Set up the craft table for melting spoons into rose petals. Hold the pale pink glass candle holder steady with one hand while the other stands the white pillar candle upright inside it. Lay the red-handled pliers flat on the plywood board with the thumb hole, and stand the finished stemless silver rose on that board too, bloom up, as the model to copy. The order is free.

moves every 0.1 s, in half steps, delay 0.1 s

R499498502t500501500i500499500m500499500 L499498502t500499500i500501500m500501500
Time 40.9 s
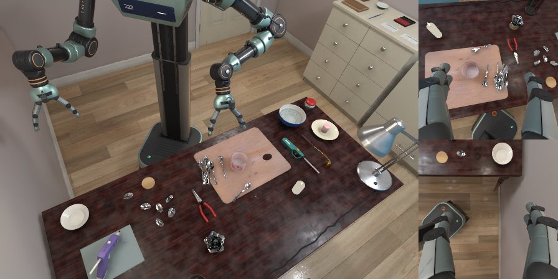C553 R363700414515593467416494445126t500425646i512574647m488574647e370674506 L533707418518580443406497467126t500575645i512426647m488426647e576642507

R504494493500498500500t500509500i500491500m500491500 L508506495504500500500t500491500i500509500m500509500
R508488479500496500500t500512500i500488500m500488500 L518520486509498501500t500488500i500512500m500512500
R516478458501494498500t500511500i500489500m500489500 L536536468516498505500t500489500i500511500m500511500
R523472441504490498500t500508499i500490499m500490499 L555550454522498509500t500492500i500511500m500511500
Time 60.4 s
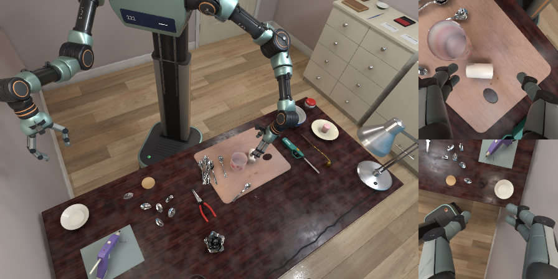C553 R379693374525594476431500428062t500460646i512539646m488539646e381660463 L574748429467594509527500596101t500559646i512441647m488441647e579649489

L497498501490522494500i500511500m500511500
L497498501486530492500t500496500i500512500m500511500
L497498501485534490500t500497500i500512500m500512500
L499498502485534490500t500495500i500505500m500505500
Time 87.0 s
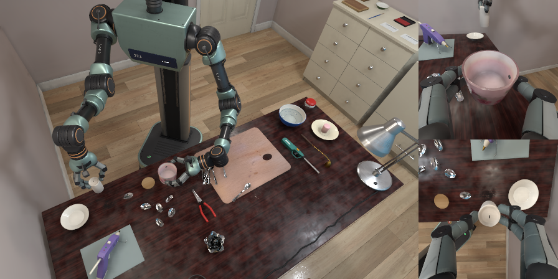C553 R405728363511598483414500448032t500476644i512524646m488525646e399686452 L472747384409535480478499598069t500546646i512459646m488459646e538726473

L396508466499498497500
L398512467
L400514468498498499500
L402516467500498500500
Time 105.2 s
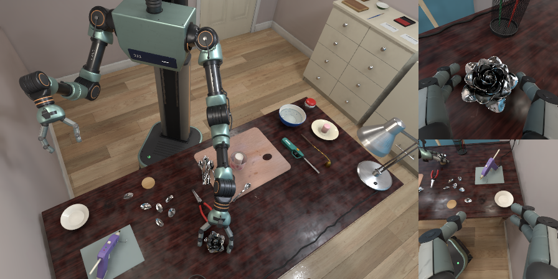C553 R378703388537571440415500448080t500451646i512548647m488548647e368716479 L524765316488565425401500516099t500559646i512442647m488442647e524707438

hold
hold
L500496504t500495500i500503500m500505500
L500494504t500487500i500511500m500513500
Li500511500m500513500
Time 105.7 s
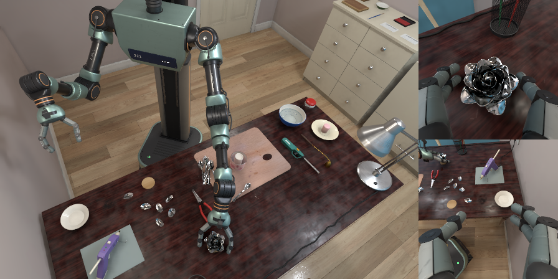C553 R378703388537571440415500448080t500451646i512548647m488548647e368716479 L524765316488565425401500516098t500558646i512443647m488443646e524706437

Li500511500m500513500
Li500511500m500512500
L499496502t500497500i500512500m500512500
Lt500495500i500512500m500512500
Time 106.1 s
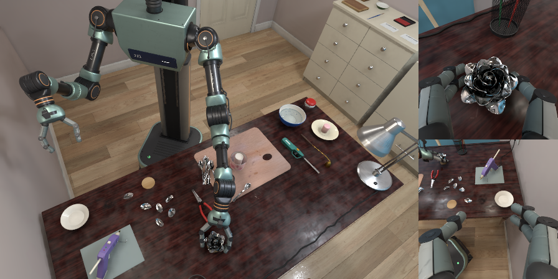C553 R378703388537571440415500448080t500451646i512548647m488548647e368716479 L524765316488565425401500516072t500546646i512456647m488459646e524707437

Lt500492500i500512500m500511500
Lt500501500i500506500m500505500
Li500497500m500505500
Lt500497499i500502499m500501499
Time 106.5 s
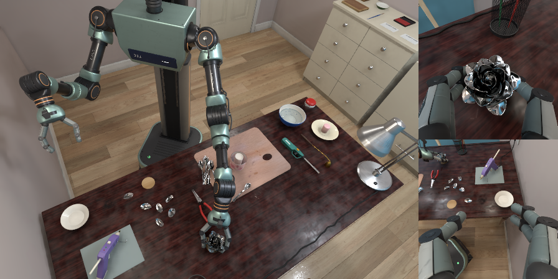C553 R378703388537571440415500448080t500451646i512548647m488548647e368716479 L524765316488565425401500516054t500541646i512469647m488471646e524706437

Lt500489499i500507499m500505499
L500496504t500485498i500511498m500507498
L500494504m500506499
L500494504t500490499i500510498m500509499
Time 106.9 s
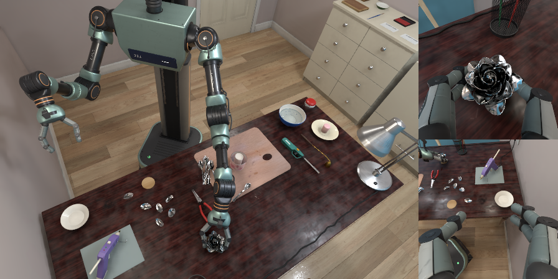C553 R378703388537571440415500448080t500451646i512548647m488548647e368716479 L524765316488565425401500516045t500535645i512471646m488475646e524706437

Lt500492499i500511498m500509499
Lt500492499
Lt500492499i500513497
R499494502 L498492503
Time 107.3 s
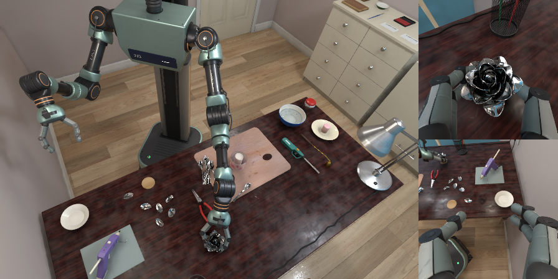C553 R378703388537571440415500448080t500451646i512548647m488548647e368716479 L524765316488565425401500516037t500531644i512473647m488480645e524707437

R499482502e501484498 L498480503e498482496
R501466503e502468501 L501464503i500511497e498462496
R500450504e501456498 L501448503e498454496
R500446504e500454496 L500444504e500456500
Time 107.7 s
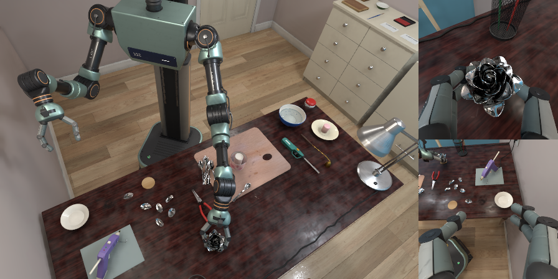C553 R378699388537571440415500448080t500451646i512548647m488548647e368713479 L524761316488565425401500516037t500531644i512473647m488480645e524704437

R499448502e500454496 L500446504e500458500
R499454502e501456498 L500452504e498454496
R499456502e502456501 L498456503e496452495
R499460502e503460502 L498460503e494452494
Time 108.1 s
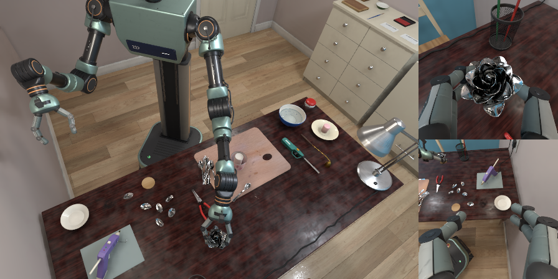C553 R378689388537571440415500448080t500451646i512548647m488548647e368703478 L524750316488565425401500516037t500531644i512473647m488480645e525695438

R499468502e503464507 L499466502e494450491
hold
hold
hold
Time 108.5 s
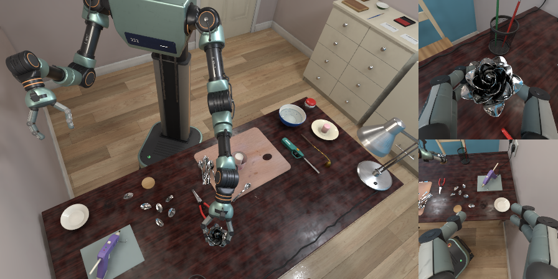C553 R378683388537571440415500448080t500451646i512548647m488548647e368696479 L524745316488565425401500516037t500531644i512473647m488480645e524687437

hold
hold
R500496504 L519496512500504500500
L540498523500508500500
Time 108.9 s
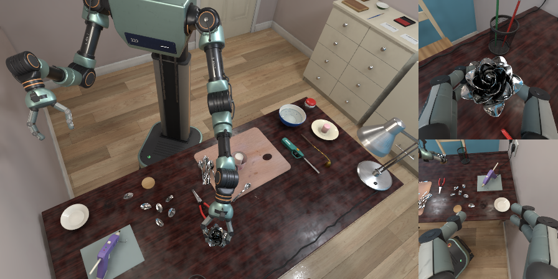C553 R378683388537571440415500448080t500451646i512548647m488548647e368696479 L524745316488565425401500516037t500531644i512473647m488480645e524687437

L568500535498514499500
L584504547498520499500
L592504557498522499500
R501498503 L589504565497524501500
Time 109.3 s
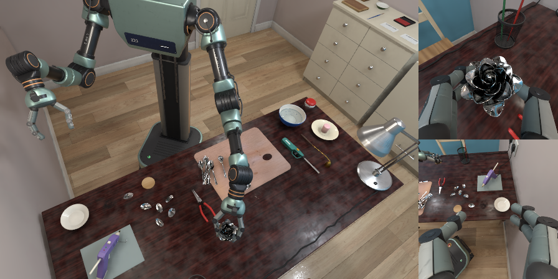C553 R378683388537571440415500448080t500451646i512548647m488548647e368696479 L536746322482565426403501525037t500531644i512473647m488479645e534688442

L587504573497526501500
L577504576498526499500
L571504582498528499500
L567506589498530499500
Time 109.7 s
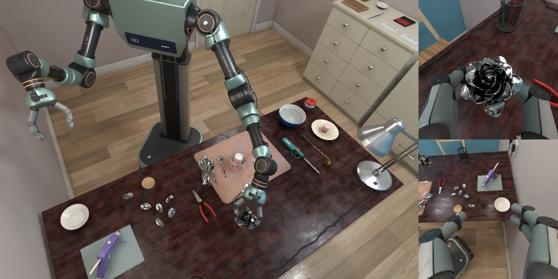C553 R378683388537571440415500448080t500451646i512548647m488548647e368696479 L554748336469564430409502542037t500531644i512473647m488479645e549687450

L562506593497528501500
L557506597497528501500
L551504600498530499500
L545504599497530498500
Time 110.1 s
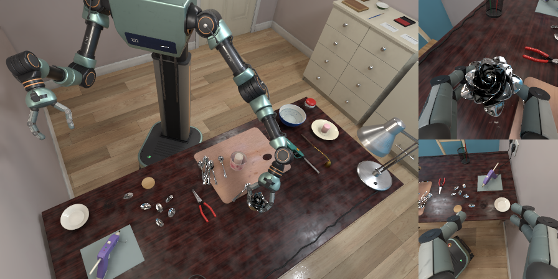C553 R378683388537571440415500448080t500451646i512548647m488548647e368696479 L568750355455563437420503560037t500531644i512473647m488479645e560685460

L541506604498530499500
L537506603498528499500
L532506604498528499500
L526506610498528499500
